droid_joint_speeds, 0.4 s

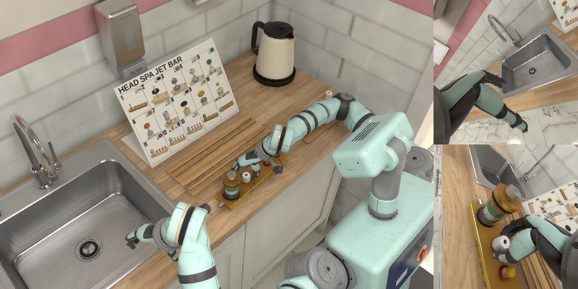R joints 95 39 -64 111 89 -91 83, 479 47 51, -1 -1 -100, 79 61 -1, 33, tips 12 16 104, 20 61 105, 5 62 105. L joints 133 125 -76 114 137 -125 84, 356 478 272, 1 1 -100, -91 -42 -1, 81, tips 13 10 103, 18 -89 104, 3 -90 105. Torso joints 178. Base. Camera -88 690 1118, 50 -46 -73, -68 -73 -1

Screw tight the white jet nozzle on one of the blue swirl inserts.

[-0.12, 0.03, 0.12, -0.06, 0.12, 0.23, -0.72, 0.74, 0.001, 0.016, 0.000, 0.000, -0.016, 0.000, 0.000, -0.016, 0.000, 0.00, 0.00, 0.00, 0.00, 0.00, 0.00, 0.00, 0.00, 0.000, 0.000, 0.000, 0.000, 0.000, 0.000, 0.000, 0.000, 0.000, 0.000, 0.000, 0.000, 0.000]
